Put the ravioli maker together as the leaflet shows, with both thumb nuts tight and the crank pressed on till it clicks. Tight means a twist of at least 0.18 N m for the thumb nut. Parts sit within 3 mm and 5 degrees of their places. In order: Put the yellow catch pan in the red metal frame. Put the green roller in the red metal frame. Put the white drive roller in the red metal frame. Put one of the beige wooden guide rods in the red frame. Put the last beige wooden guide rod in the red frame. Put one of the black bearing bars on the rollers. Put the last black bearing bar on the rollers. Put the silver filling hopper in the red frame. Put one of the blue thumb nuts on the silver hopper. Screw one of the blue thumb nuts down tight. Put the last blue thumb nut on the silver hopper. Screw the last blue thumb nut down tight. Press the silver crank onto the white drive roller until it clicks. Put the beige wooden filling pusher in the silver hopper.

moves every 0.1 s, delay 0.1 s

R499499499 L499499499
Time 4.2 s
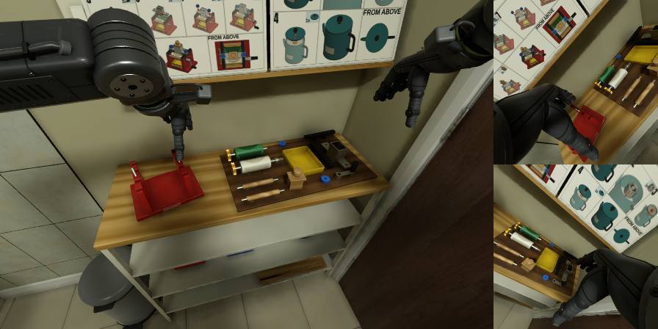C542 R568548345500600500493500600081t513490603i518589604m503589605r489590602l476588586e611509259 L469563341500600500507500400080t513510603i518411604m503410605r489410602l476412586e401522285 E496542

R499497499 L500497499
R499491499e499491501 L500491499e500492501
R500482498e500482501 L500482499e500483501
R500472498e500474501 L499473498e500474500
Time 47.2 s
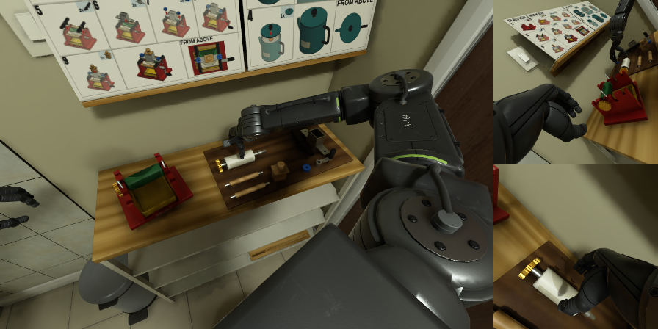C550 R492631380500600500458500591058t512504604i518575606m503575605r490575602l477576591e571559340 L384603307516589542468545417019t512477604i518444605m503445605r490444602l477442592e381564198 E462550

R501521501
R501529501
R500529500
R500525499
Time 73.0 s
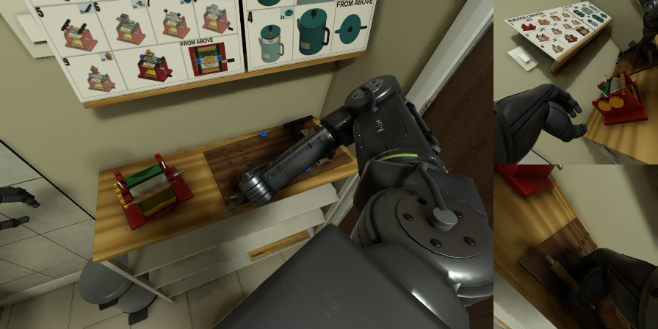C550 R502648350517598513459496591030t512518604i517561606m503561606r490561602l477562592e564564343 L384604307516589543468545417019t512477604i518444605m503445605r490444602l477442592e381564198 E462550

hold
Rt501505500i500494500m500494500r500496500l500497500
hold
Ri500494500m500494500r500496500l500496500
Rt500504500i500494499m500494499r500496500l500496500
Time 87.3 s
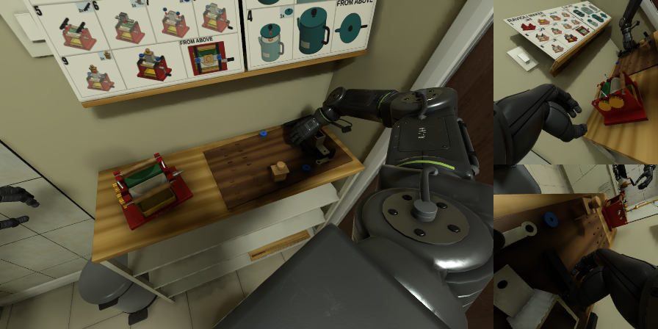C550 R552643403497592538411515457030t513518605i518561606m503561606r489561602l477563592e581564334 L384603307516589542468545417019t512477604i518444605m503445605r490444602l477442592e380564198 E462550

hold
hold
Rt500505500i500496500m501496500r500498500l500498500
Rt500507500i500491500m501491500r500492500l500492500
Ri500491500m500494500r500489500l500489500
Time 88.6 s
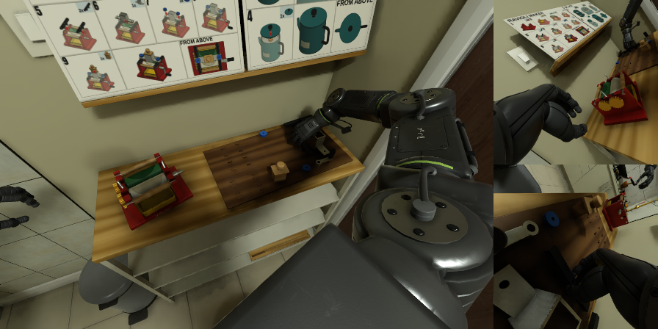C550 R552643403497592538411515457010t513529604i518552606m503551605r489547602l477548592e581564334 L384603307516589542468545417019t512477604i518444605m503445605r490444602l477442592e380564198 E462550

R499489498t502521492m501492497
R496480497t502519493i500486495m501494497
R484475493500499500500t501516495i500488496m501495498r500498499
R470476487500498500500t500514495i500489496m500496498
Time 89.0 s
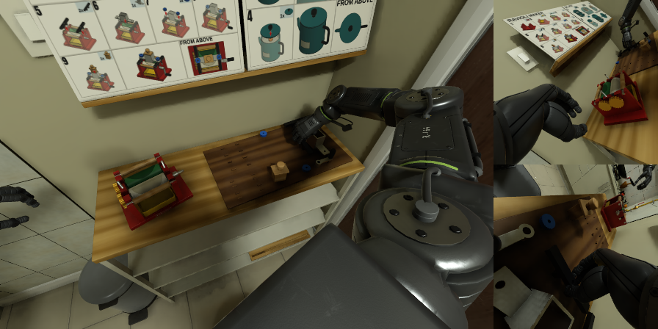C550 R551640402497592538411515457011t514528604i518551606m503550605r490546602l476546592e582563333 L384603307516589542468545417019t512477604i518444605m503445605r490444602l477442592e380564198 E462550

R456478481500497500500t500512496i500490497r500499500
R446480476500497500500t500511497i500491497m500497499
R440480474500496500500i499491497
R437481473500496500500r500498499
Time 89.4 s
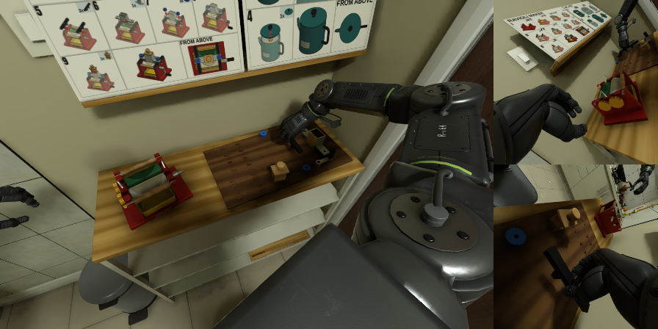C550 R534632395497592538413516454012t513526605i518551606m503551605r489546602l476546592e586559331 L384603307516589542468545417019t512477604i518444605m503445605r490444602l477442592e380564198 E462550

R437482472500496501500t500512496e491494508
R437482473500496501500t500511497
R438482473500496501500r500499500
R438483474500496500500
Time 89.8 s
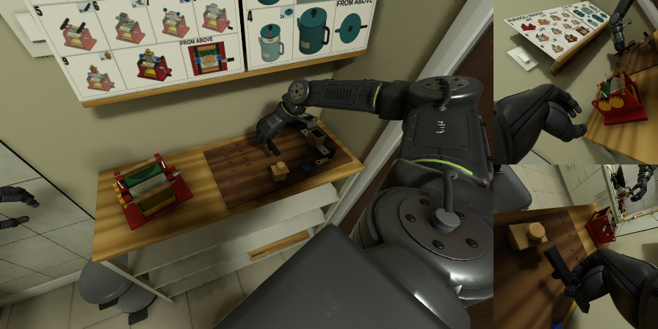C550 R515627387495592538415516450012t513526605i517551606m503550605r489546602l476546592e584557333 L384604307516589542468545417019t512477604i518444605m503445605r490444602l477442592e380564198 E462550

R439483475500496500500m500498499
R439482476500496501500
R439482475500496501500e467493518
R438483474500496501500
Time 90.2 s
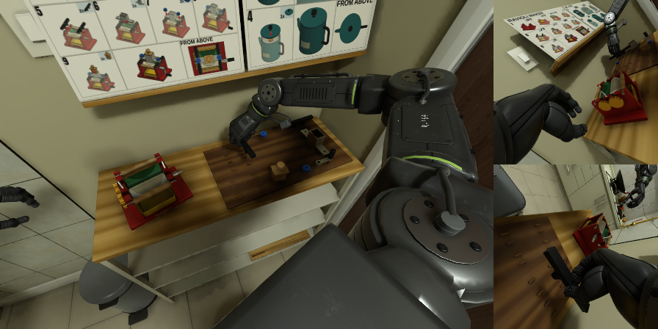C550 R491621378493592538417516446012t513526605i517551606m503551605r489546603l476546592e573556339 L384604307516589542468545417019t512477604i518444605m503445605r490444602l477442592e380564198 E462550

R437484474500496500500
R436485474500496500500
R436486474e450493515
R437487473500496501500i500492497r501498499e449492511
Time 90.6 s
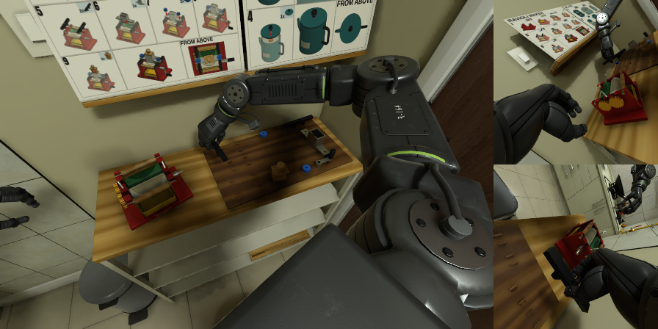C550 R472616371492592538420516443012t513526605i517551606m503551605r489546603l476546592e562554344 L384604307516589542468545417019t512477604i518444605m503445605r490444602l477442592e381564198 E462550

R437487473500496501500
R438488473500496501500
R442489476500497501500
R449494478500497501500t500513496r500498499
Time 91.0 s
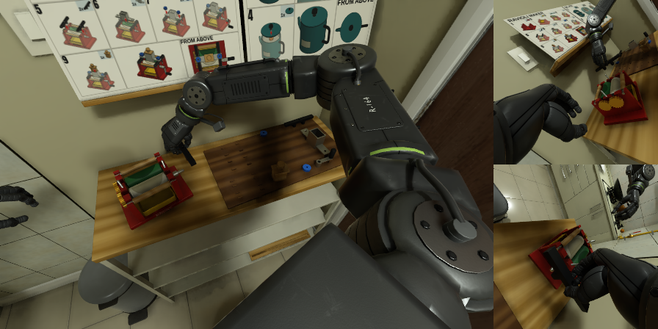C550 R450612362490592537422516439012t513526605i518551606m503551605r490546602l476546592e545551347 L385603307516589542468545417019t512477604i518444605m503445605r490444602l477442592e381563198 E462550

R464502484i499491497e463502499
R478508490e476503498
R490509495t501513496
R497506498i500491497
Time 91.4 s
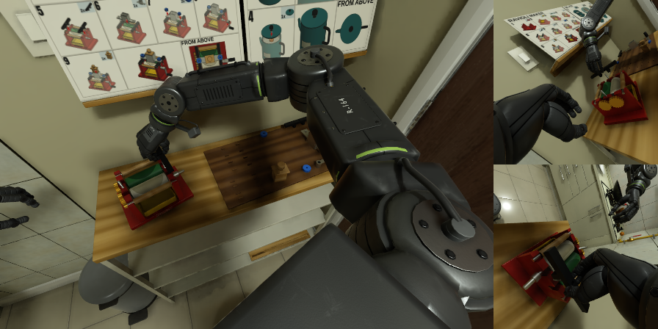C550 R438613357489592537423516438012t513526605i517551606m503551605r489546602l476546592e532551347 L385603307516589543468545417019t512477604i518444605m503445605r490444602l477442592e381563198 E462550

R500502499
hold
hold
hold
hold
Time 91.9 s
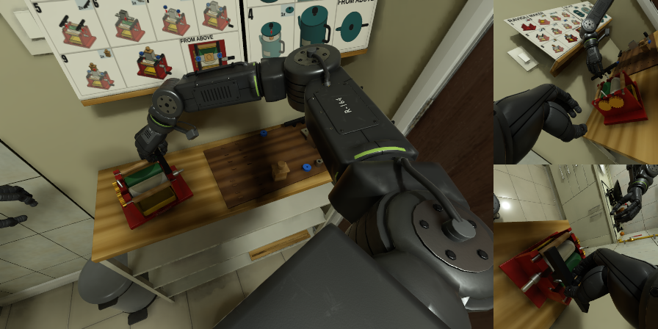C550 R437613356489592537423515438012t513526605i518551606m503551605r489546602l476546592e530551347 L385603307516589542468545417019t512477604i518444605m503445605r490444602l477442592e381563197 E462550

hold
hold
R503499500
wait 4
R501501499499499501500
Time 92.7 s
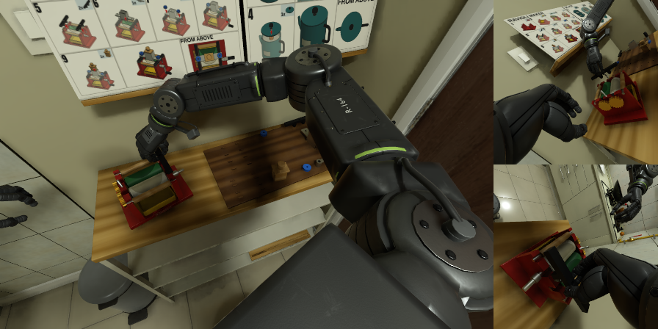C550 R438613357489592537423515438012t513526605i518551606m503551605r489546602l476546592e531551347 L385603307516589542468545417019t512477604i518444605m503445605r490444602l477442592e381563198 E462550

R502503499497498504500
R502505499495497506500
R502506499496498505500
R502507499
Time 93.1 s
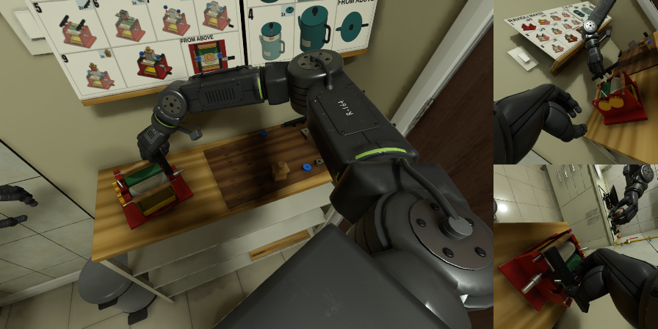C550 R438615356484593533424510436012t513526605i518551606m503551605r489546602l476546592e532554347 L385603307516589543468545417019t512477604i518444605m503445605r490444602l477442592e381563198 E462550

R501507499
R501507499
R500506500
R501506500
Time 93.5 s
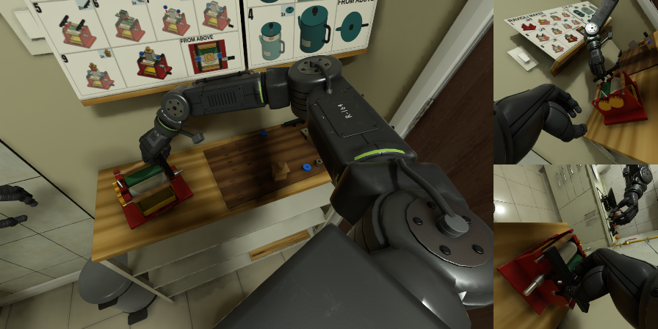C550 R438617356483593532424508435012t513526605i518551606m503551605r489546602l476546592e533556347 L385603307516589542468545417019t512477604i518444605m503445605r490444602l477442592e381563198 E462550

R501506500
R501506499
R501506499
R501506499
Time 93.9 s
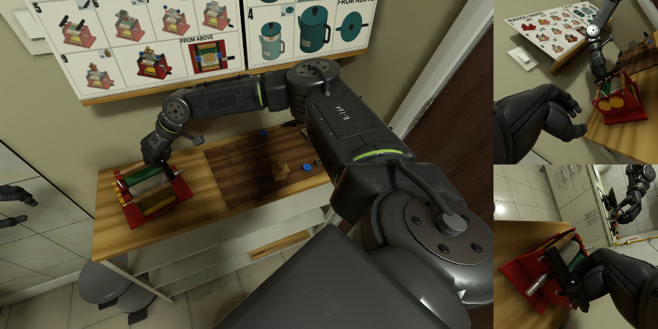C550 R438620356483593532424508435012t513526605i518551606m503551605r489546602l476546592e532558347 L385603307516589542468545417019t512477604i518444605m503445605r490444602l477442592e381563197 E462550

R501506499
R501506499
R501507499
R501506498
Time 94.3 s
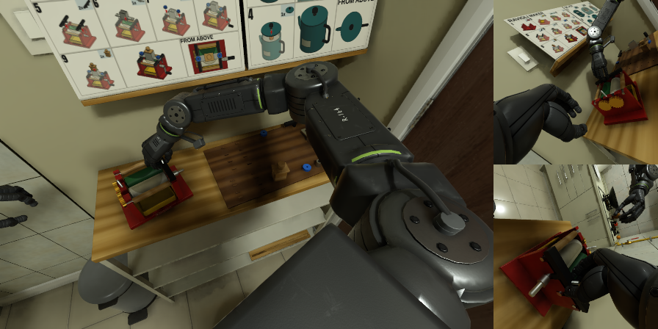C550 R438622356483593532424508435012t513526605i518551606m503551605r489546602l476546592e532559347 L385603307516589542468545417019t512477604i518444605m503445605r490444602l477442592e381563198 E462550

R501504498
hold
R501501499
hold
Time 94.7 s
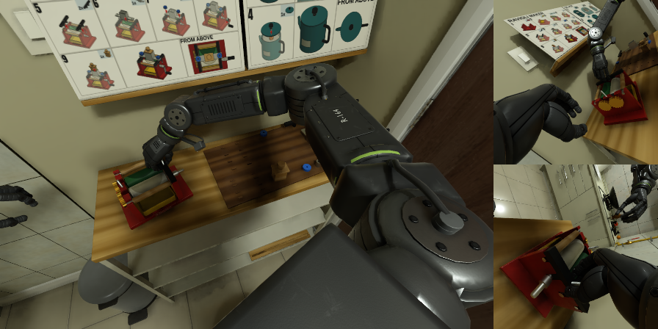C550 R438623356482593532424508435012t513526605i518551606m503550605r489545602l476546592e532560347 L385603307516589543468545417019t512477604i518444605m503445605r490444602l477442592e381563198 E462550

hold
R501499499
Rm501499500r500498499
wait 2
R501500500t500509497i500494498m500499500r500498499
R501501499t500502500i500499500r500499500
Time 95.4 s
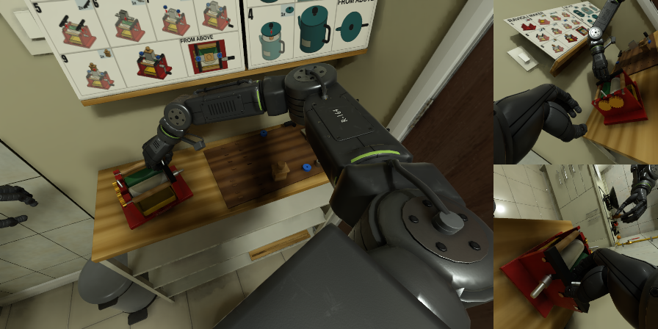C550 R438623356483593532424508435012t513526605i518551606m504551606r489546602l476546592e532559347 L385603307516589542468545417019t512477604i518444605m503445605r490444602l477442592e381563198 E462550

R502502499t500499500i500501500m500501500r500501500l500501500
Rt500499500i500502500m500502500r500502500l500502500
Rt500498500i500502500m500503500r500503500l500503500
Rt500498500i500502500m500503500r500504500l500503500
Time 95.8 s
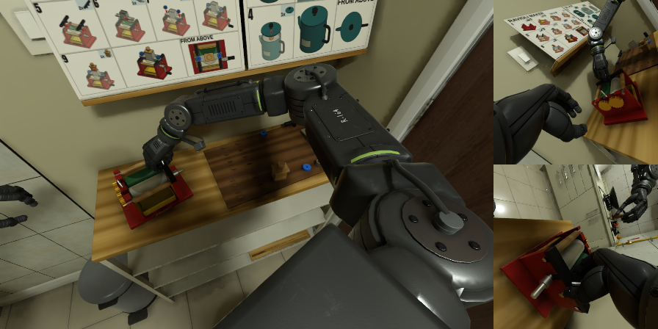C550 R438623356482593532424508435015t513524605i518553606m504552606r489546602l477548592e532560347 L385603307516589543468545417019t512477604i518444605m503445605r490444602l477442592e381563198 E462550

Rt500494500i500506500m500506500r500511501l500507500
R501500500i500506500m500506500r500511500l500511500
Rr501511500
Rt500499500r500505500l500507500
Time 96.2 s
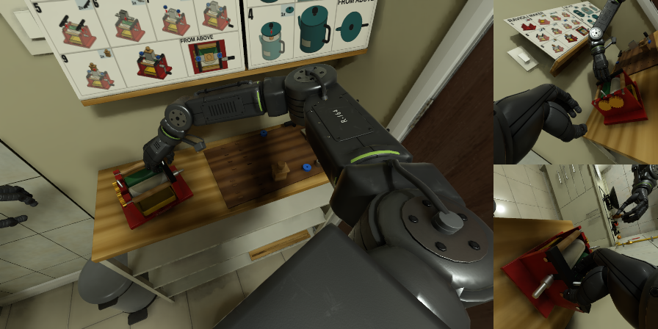C550 R438624356483593532424508435027t513519605i518558606m504558606r489557602l476557592e532560347 L385603307516589542468545417019t512477604i518444605m503445605r490444602l477442592e381563197 E462550

Rr500502500
hold
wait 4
R501496499
R501486498
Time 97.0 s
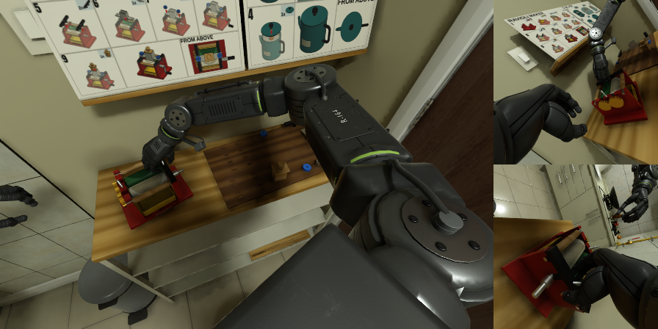C550 R438624356483593532424508435028t513519605i518559606m504559606r489560602l476562592e532560347 L385603307516589542468545417019t512477604i518444605m503445605r490444602l477442592e381563198 E462550

R504475497500501501500
R513466494500503501500
R525465494500507502500
R538468500499513503500e544478499
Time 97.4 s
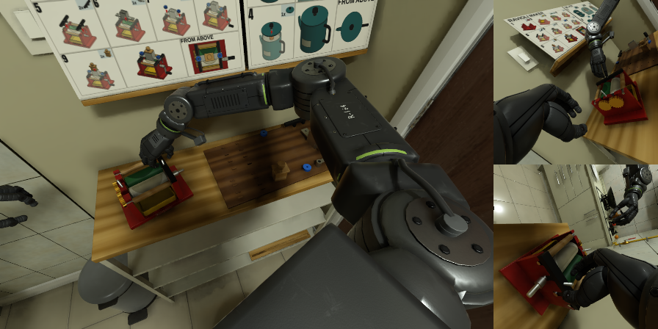C550 R440616355482593532423508437028t513519605i518559606m504560606r489560602l476562592e535557347 L385603307516589542468545417019t512477604i518444605m503445605r490444602l477442592e381563197 E462550

R548475509499518504500
R553484517499521505500
R554491523499522505500
R553497527499523505500
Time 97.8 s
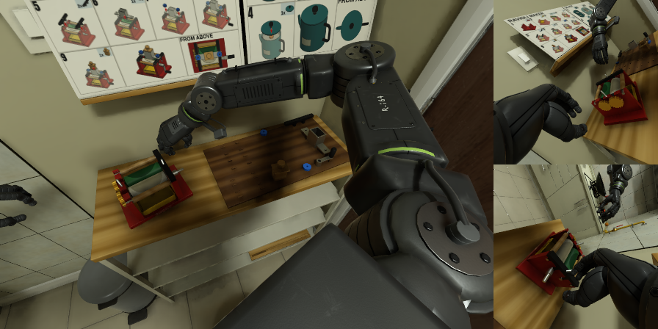C550 R455607359484592535411503454028t513519605i518559606m504560606r489560602l476562592e551550346 L385602307516589543468545417019t512477604i518444605m503445605r490444602l477442592e381563198 E462550

R552500530499523504500
R551503530499522504500e543503484
R551505531499522504500e539503483
R551506533500522505500e536504483
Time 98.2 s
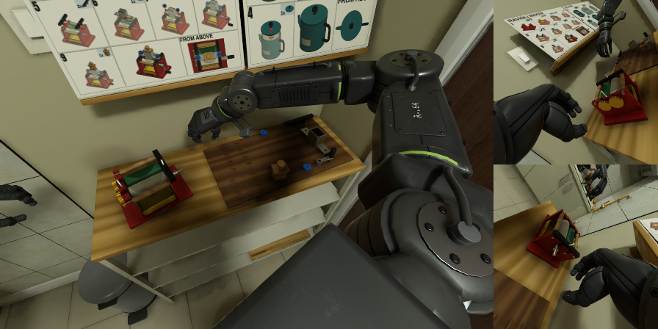C550 R473607369489592538402497479028t513519605i518559606m504560606r489560602l476562592e568551342 L384602307516589542468545417019t512477604i518444605m503445605r490444602l477442592e380563198 E462550

R551508534500523505500
R550508535500523505500
R550508535500523505500
R550509535500522505500
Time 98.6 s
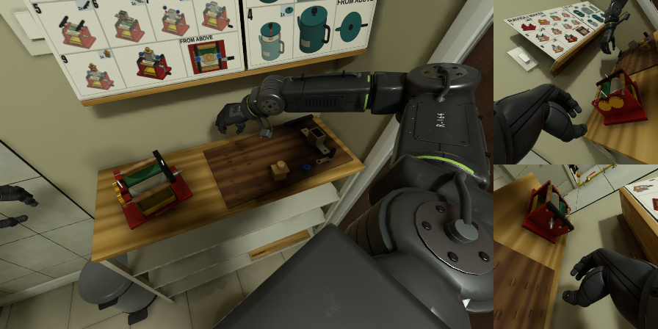C550 R490611381494592539401491506028t513519605i518559606m504560606r489560602l476562592e580553335 L384603307516589542468545417019t512477604i518444605m503445605r490444602l477442592e380563198 E462550

R550510535500522505500
R550511536500522504500
R550512537500523504500
R550513538500523504500
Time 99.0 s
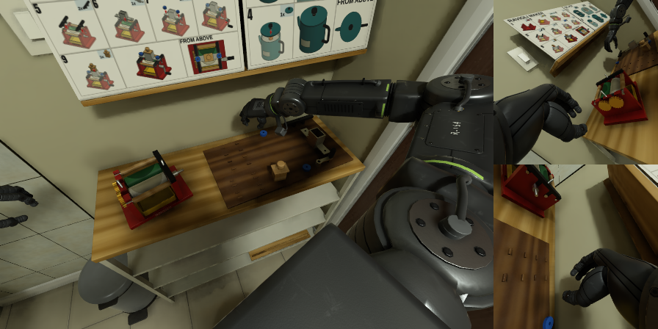C550 R507614394499592540406485531028t513519605i518559606m504560606r489560602l476562592e588555330 L384603307516589542468545417019t512477604i518444605m503445605r490444602l477442592e380563198 E462550

R550514538500523505500
R550514538500523505500
R549514539500523505500
R549515539500523505500
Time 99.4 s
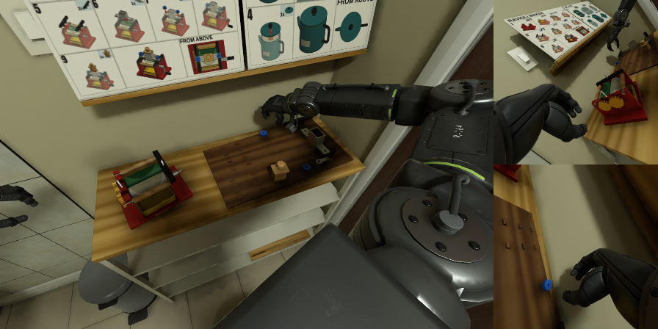C550 R524620407504592538419480555028t513519605i518559606m504560606r489560602l476562592e590556328 L384603307516589542468545417019t512477604i518444605m503445605r490444602l477442592e380563198 E462550

R548516540500522505500
R548516539500522504500
R548516539500522504500e483505513
R545516537500522504500e479507516
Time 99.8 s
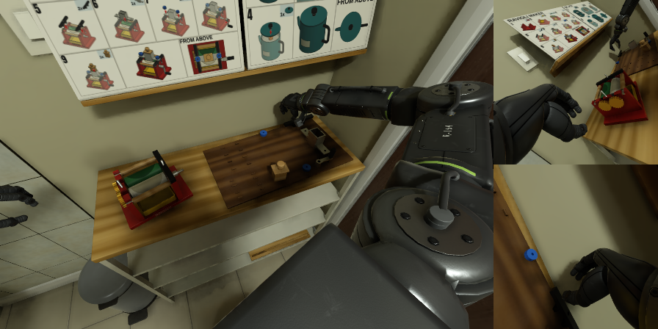C550 R542626422509593536440477576028t513519605i518559606m504560606r489560602l476562592e586559331 L384603307516589542468545417019t512477604i518444605m503445605r490444602l477442592e380563198 E462550

R539517534501519504500
R528517526501514503500
R517515517501509501500
R508509508
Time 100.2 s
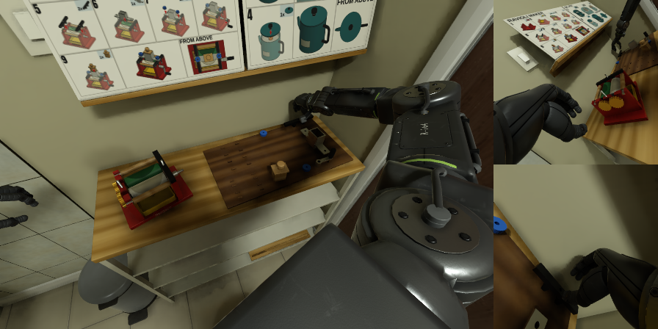C550 R553632431511593534455474586028t513519605i518559606m504560606r489560602l476562592e581561334 L384603307516589542468545417019t512477604i518444605m503445605r490444602l477442592e380563198 E462550

R504505503
R501501501500501500500
hold
hold
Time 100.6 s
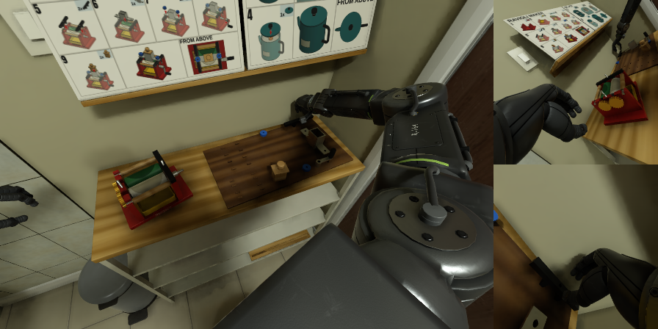C550 R555634433512593533458474587028t513519605i518559606m504560606r489560602l476562592e578563336 L384603307516589542468545417019t512477604i518444605m503445605r490444602l477442592e380563198 E462550

hold
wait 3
R499498497
hold
hold
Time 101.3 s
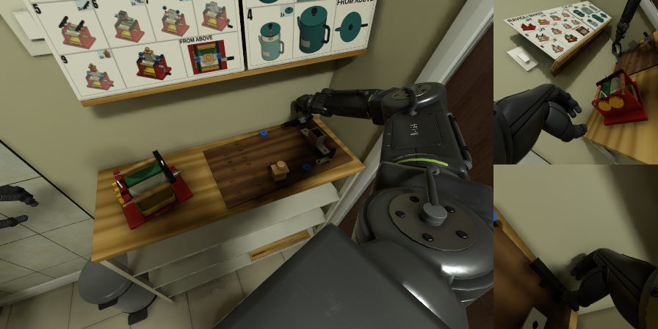C550 R554634433512593533458474587028t513519605i518559606m504560606r489560602l476562592e578563336 L384603307516589542468545417019t512477604i518444605m503445605r490444602l477442592e380563198 E462550

R499499498
hold
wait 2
R499506502501500500500
R499513506
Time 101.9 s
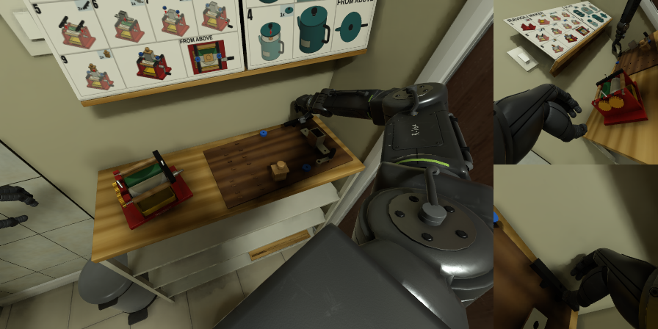C550 R554634433512593533458474587028t513519605i518559606m504560606r489560602l476562592e578563336 L384603307516589542468545417019t512477604i518444605m503445605r490444602l477442592e380563198 E462550

R499518506
R499519503
R500516500
R501513498
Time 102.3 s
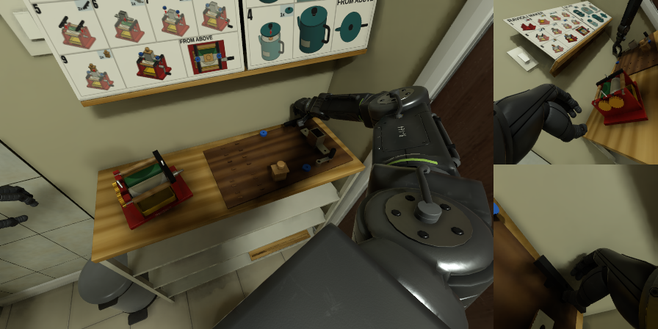C550 R554639435512593534458474587028t513519605i518559606m504560606r489560602l476562592e574566338 L384603307516589542468545417019t512477604i518444605m503445605r490444602l477442592e380563198 E462550

hold
hold
hold
R499499499
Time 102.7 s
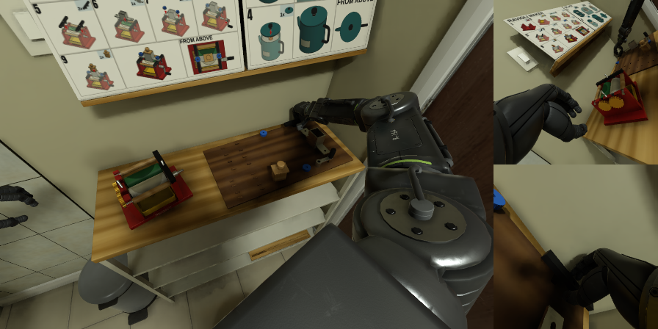C550 R554643435512593534458474587028t513519605i518559606m504560606r489560602l476562592e572569338 L384603307516589542468545417019t512477604i518444605m503445605r490444602l477442592e380563198 E462550

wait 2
Rt500507500i500493500m499494500r500495500l500495500
Rm499489500r500489500l500490500
Rt500507499i500493499m500494499l501490499
R500499498t500506499i500494499m500494499r500495500
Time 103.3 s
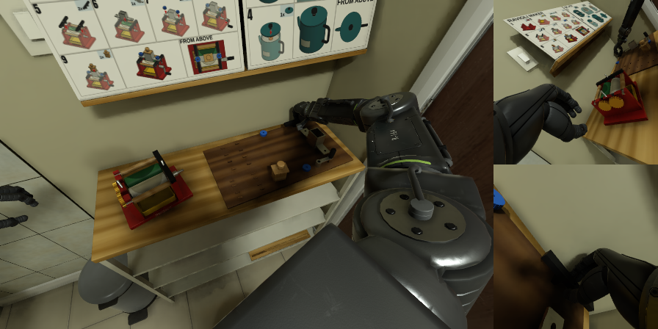C550 R554643435512593534458474587018t513523605i518555606m503554606r489556602l476557592e572569338 L384603307516589542468545417019t512477604i518444605m503445605r490444602l477442592e380563198 E462550

Rt500508498m500497499r500494500l500494500
Rt502522491i499489496m500493497l500496500
Rt504535482i499482492m501490495
Rt504535481i499480491m501489495r501494498
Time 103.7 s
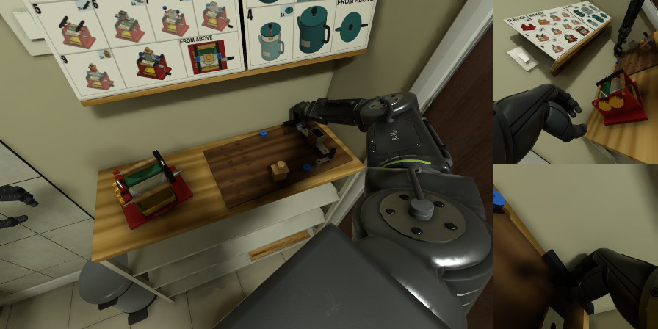C550 R554643435512593534458474587012t513526604i518551605m503551606r489548603l477548592e572569338 L384603307516589542468545417019t512477604i518444605m503445605r490444602l477442592e380563198 E462550

Rt504533483m501488495l500499500
Rt503531484
R500495498t502528486i503480492m501489495r501497499
R500485497t500526488i504483494m501491496r500499500
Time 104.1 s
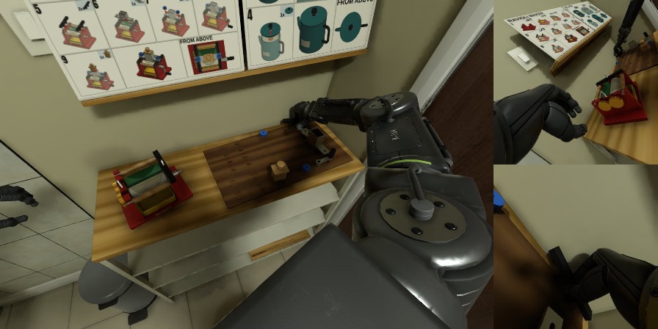C550 R554643435512593534458474587009t515529604i513551605m503550605r489544601l477547592e572569338 L384603307516589542468545417019t512477604i518444605m503445605r490444602l477442592e380563198 E462550

R495475490500498500500t499523490i504485494m501493496r500501500
R487467479500495500500t498521491i502486495m501494497
R475465468500490500500t497519492i500487495
R464466460500485500500t497518493m500493497
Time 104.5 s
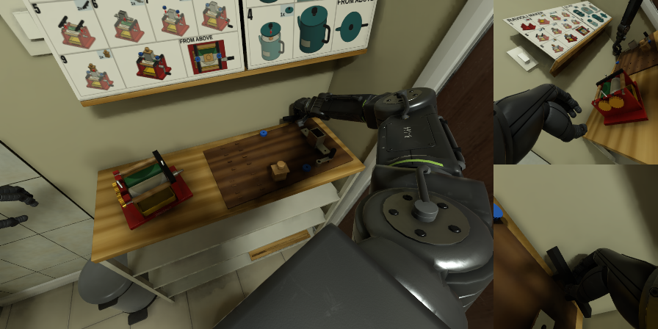C550 R552636433512593534456474586010t515528604i518552606m504551605r489546602l477547592e578565336 L384603307516589542468545417019t512477604i518444605m503445605r490444602l477442592e380563197 E462550

R455471457500482501500
R450476454500480501500t499519493i499488496
R447479455500480501500
R445481456499480500500t500521492
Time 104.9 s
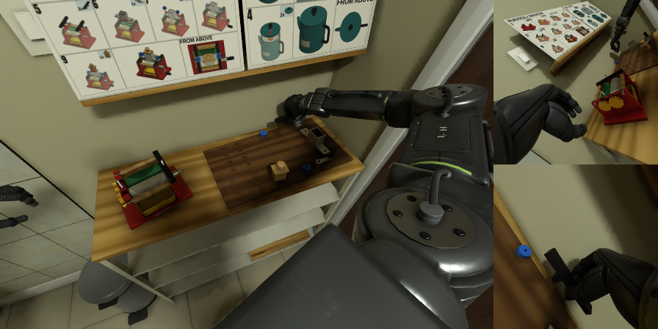C550 R539626420505593536441474576011t513527604i518550605m503551605r489547602l477547592e587559330 L384603307516589542468545417019t512477604i518444605m503445605r490444602l477442592e380563198 E462550

R443483458499479500500
R443485459499479500500
R443486460500479500500
R443487460500479501500
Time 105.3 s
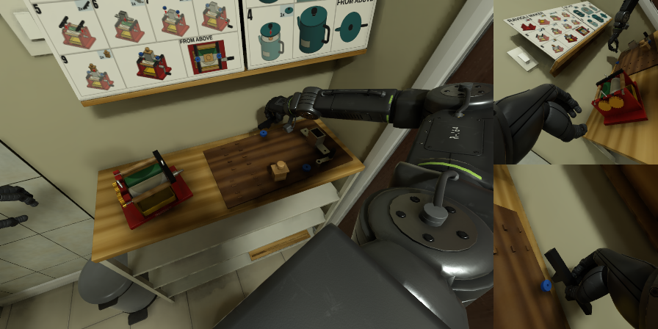C550 R518620404496593536423474558011t513527604i517551605m503551605r489547602l477547592e589558329 L384603307516589542468545417019t512477604i518444605m503445605r490444602l477442592e380563198 E462550

R443487460500478501500e488497511
R442488460499478500500e483496514
R441488461499478500500e479496517
R441488461499479500500e476497518
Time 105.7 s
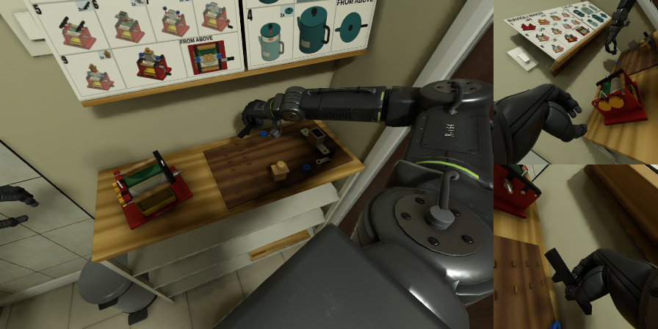C550 R501616393488593535412474540011t513527604i517551605m503551605r489547602l477547592e586557331 L384603307516589542468545417019t512477604i518444605m503445605r490444602l477442592e380564198 E462550

R441488461500479500500
R441489461500479500500
R441490461500479501500
R440490462500479501500
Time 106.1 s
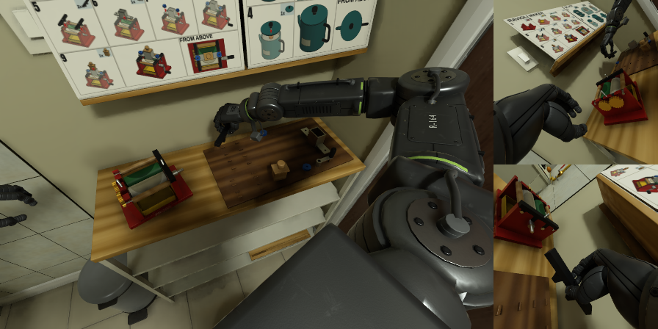C550 R478611378480593530404475515011t513527604i517551605m503551605r489547602l477547592e575555339 L384602307516589542468545417019t512477604i518444605m503445605r490444602l477442592e380563198 E462550

R440491462500479501500
R440492462500479500500e452495518
R440493461500479500500e449495516
R440493461500479500500e446498514
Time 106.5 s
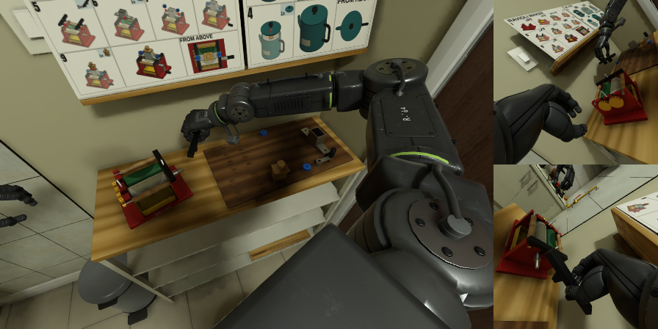C550 R460609367474593525404474494011t513527604i517551605m503551605r489547602l477547592e564555343 L384602307516589542468545417019t512477604i518444605m503445605r490444602l477442592e380563198 E462550

R440495461500479501500e445504510
R440496461500479501500e442510507
R441497461500479501500e441514502
R441499462500479500500t500520493m500494498e439519498
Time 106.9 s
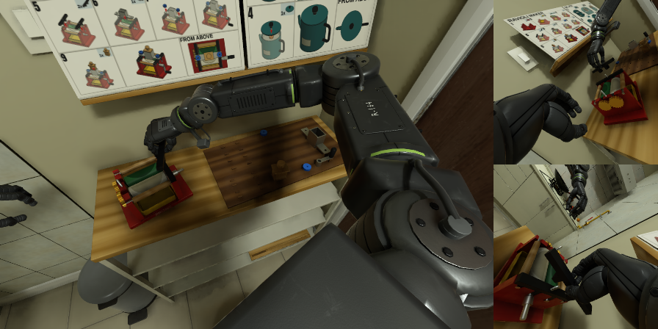C550 R439607354469593517408475470011t513527604i517551605m503551605r489547602l477547592e545554347 L385602307516589542468545417019t512477604i518444605m503445605r490444602l477442592e381563198 E462550

R445501465500480500500e441521494
R451505469500482501500e445522491
R462509476500486501500
R476514485t500518494i500489496
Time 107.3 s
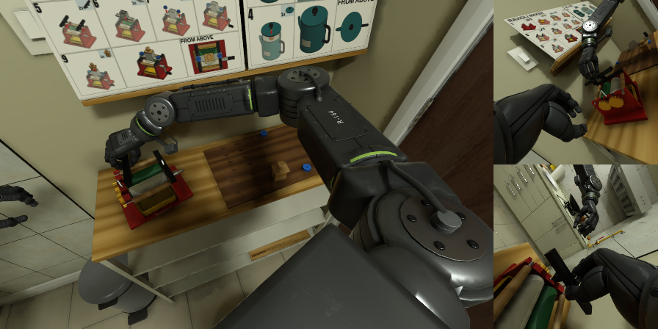C550 R418608341466594508419475447011t512527604i517551605m503551606r489547602l477547592e522562345 L385602307516589542468545417019t512477604i518444605m503445605r490444602l477442592e381563198 E462550

R488515492500496501500t500517494
R496511497t500516494i500490496m500495498
R500506499i499491497
Rt500515495r500499500
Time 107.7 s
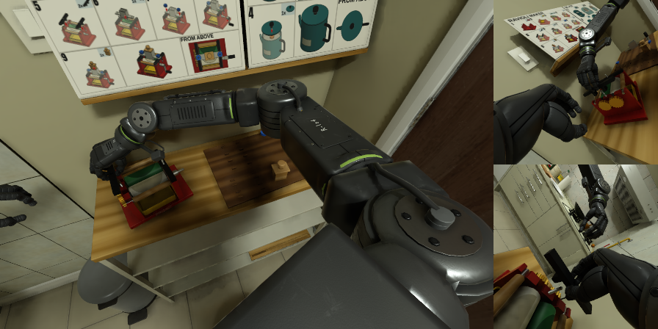C550 R413613338465593506422474443011t512527605i518550605m503551606r489547602l477547592e518566343 L385602307516589543468545417019t512477604i518444605m503445605r490444602l477442592e381563197 E462550

Rt500518494
Rt500518493i500489496r501498499
hold
hold
